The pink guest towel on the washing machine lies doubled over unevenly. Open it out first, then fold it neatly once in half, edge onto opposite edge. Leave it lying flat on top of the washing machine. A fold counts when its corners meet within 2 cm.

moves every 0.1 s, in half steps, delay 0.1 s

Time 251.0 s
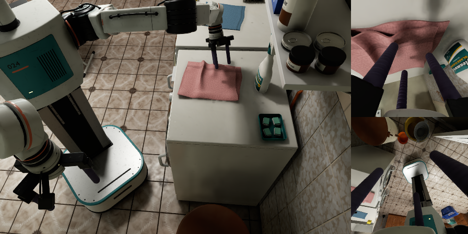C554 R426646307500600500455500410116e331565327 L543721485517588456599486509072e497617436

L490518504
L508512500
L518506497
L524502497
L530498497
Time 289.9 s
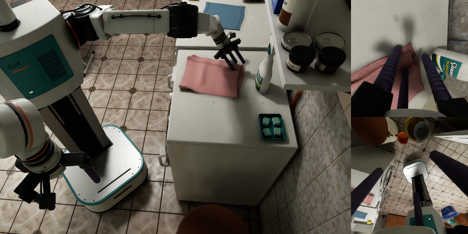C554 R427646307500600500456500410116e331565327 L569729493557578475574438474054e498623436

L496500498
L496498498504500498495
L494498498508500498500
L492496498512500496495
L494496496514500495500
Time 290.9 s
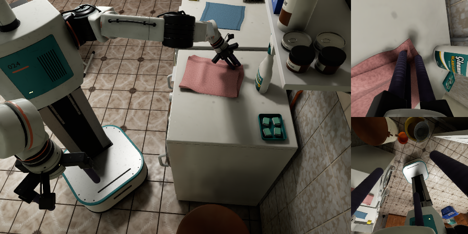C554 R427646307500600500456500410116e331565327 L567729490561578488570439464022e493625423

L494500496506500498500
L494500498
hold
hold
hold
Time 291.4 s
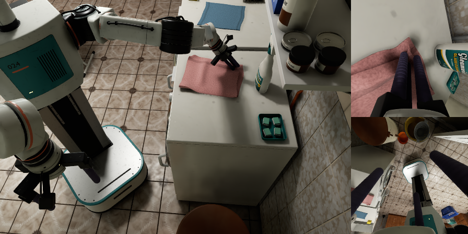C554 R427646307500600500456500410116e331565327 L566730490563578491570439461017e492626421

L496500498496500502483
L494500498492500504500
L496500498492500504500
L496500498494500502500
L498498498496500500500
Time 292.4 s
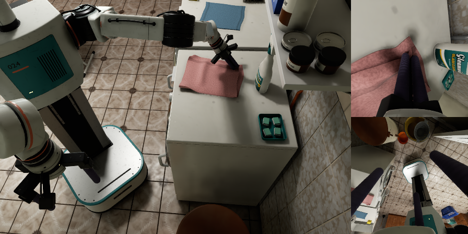C554 R427646307500600500456500410116e331565327 L566729490560578485572439467009e494623426

L510478506
L514478509
L512482508
L510484506
L508488506
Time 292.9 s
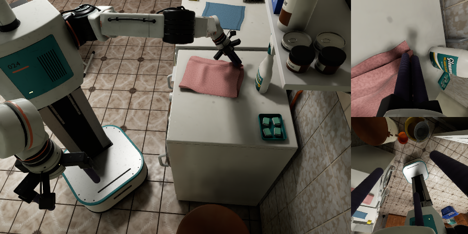C554 R427646307500600500456500410116e331565327 L570724491560578484572439467008e494621428

L504494504
L500496502
hold
hold
hold
L498498500
hold
L498498500
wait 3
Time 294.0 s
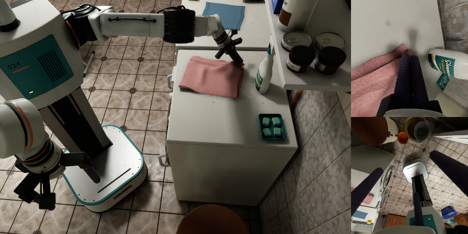C554 R427646307500600500456500410116e331565327 L571724492560578484572439467008e495621428

L498496500
hold
hold
hold
hold
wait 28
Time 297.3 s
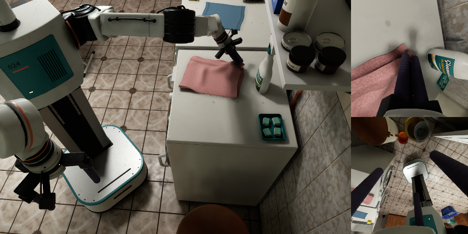C554 R427646307500600500456500410116e331565327 L571724492560578484572439467008e495621428

hold
hold
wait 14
L494502500510500496500
L490506500520500493500
L490506498520500491500
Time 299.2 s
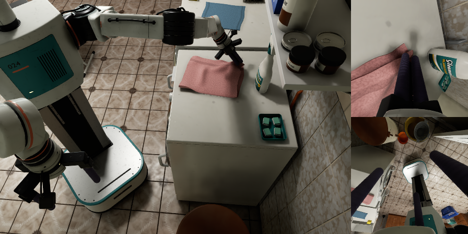C554 R427646307500600500456500410116e331565327 L570725492562578490570439462008e493623424

L492506498518500493500
L492504500512500494500
L496502502506500496517
L502498506496500502500
L508492510486500505537
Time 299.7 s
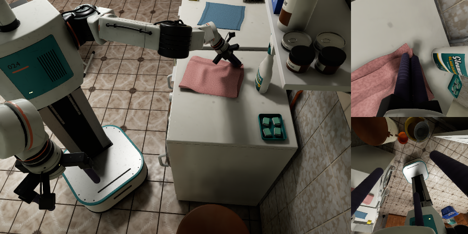C554 R427646307500600500456500410116e331565327 L569726491565576497568440457011e491627418

L509488514486500505500
L510488512490500504511
L510486508
L504488506498500502500
L498484500492500502500
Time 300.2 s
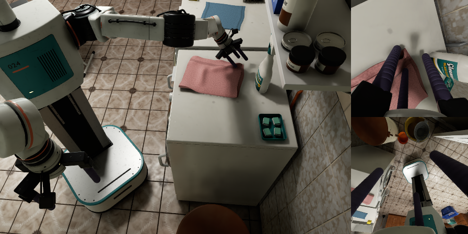C554 R427646307500600500456500410116e331565327 L572724495562578490570439462056e494623426

L492480498486500503500
L486478499484500505500
L484480499486500505500
L488486500492500504500
hold
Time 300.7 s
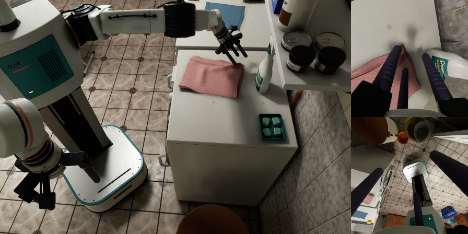C554 R427646307500600500456500410116e331565327 L570720494559579481573438470056e495618432

hold
hold
L490510494496498502507
L482524487494494502500
L480528491494496502500
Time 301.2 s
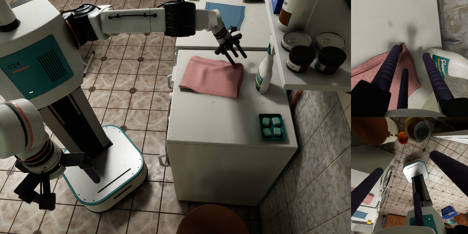C554 R427646307500600500456500410116e331565327 L568723493558579480574438473063e496618432

L484526495
L490522498
L494516498500500500495
L494508498
L494504498500500500491
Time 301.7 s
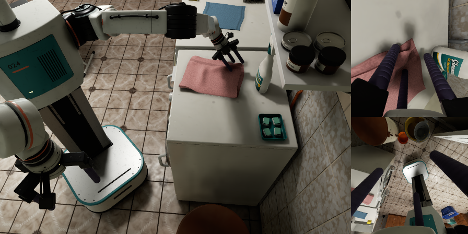C554 R427646307500600500456500410116e331565327 L566729492558579479575438474058e496621433

L494502498502500498500
L496500498504500498496
L496498496508500498500
L496496498514500495500
L494494498520500493500
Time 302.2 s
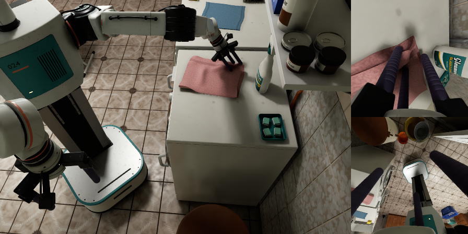C554 R427646307500600500456500410116e331565327 L566729491559579482573439471050e496621430

L494492498526500491500
L496492498528500489500
L496492500526500491507
L498492502518498495500
L502494504508498496515
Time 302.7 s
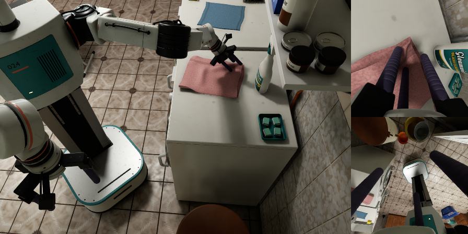C554 R427646307500600500456500410116e331565327 L565727490565576499569441458050e490626416

L504496506498500500500
L504500508492500504510
L506498510488500504500
L504500508488500506513
L508498510490500504500
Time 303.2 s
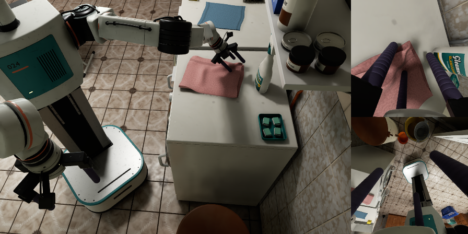C554 R427646307500600500456500410116e332565327 L567726492564577495570440462086e492623421

L506498508492502504500
L504494506494500502500
L500486504494500502491
L492472504490500502500
L488464506486500503500
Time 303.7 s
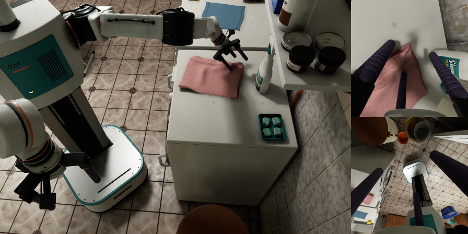C554 R427646307499600500456500410116e331565327 L568724494561578489572439466087e494621426

L490474504
hold
hold
hold
hold
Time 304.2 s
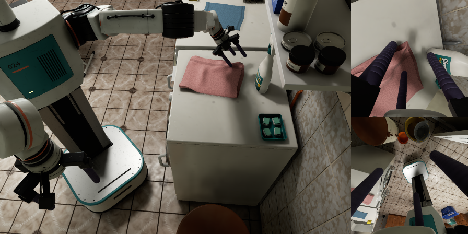C554 R427646307500600500456500410116e331565327 L567720494560579485573439469078e494617429

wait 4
L498496500
hold
hold
hold
L457492518494500502487
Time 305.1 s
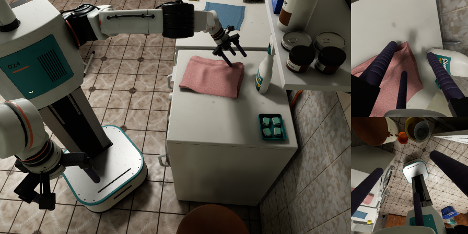C554 R427646307500600500456500410116e331565327 L567720494560578485573439469078e494617429

L419486535490498506475
L404488540490498506500
L404492538490498506482
L405498534486498505500
L405502532484498507495
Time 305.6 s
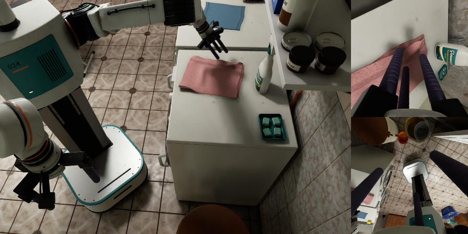C554 R427646307500600500455500410116e331565327 L543718504557579479576439477044e496610440

L405508532482498507500
L403514530482498507494
L403520530480496509500
L409524527482496509500
L443516516488498506500
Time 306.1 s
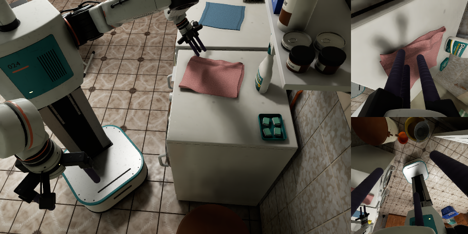C554 R427646307500600500456500410116e331565326 L518723512552579467581443490032e498608461

hold
hold
L498496498
L498498500502502498509
L504510502512508490500
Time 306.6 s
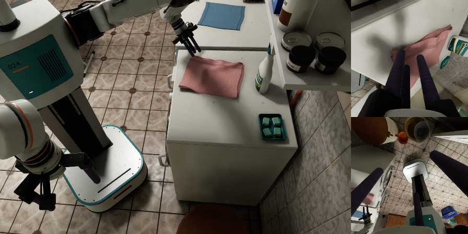C554 R427646307500600500456500410116e332565326 L516724513551579466582443491032e498609463

L512520502519514487512
L510520498514510491500
L506516494
L500510496502500498500
L498506500502500500496
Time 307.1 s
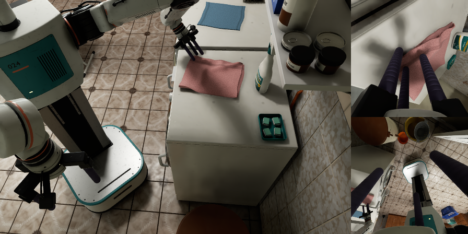C554 R427646307500600500456500410116e332565326 L519729512555578470576439479045e498611463

L496502500
L496502498500500500492
L494502498
L494500498500500500496
L494498496
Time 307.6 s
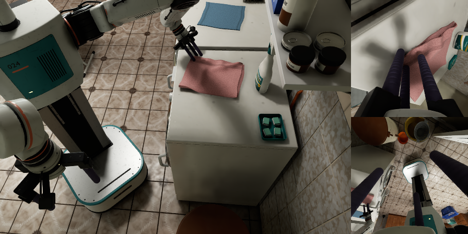C554 R427646307500600500456500410116e332565326 L518730512554578470576439479033e499611463

L494498496506500498495
L494498498514500495500
L494496498520500491496
L494496496526500489500
L494496496530500489496
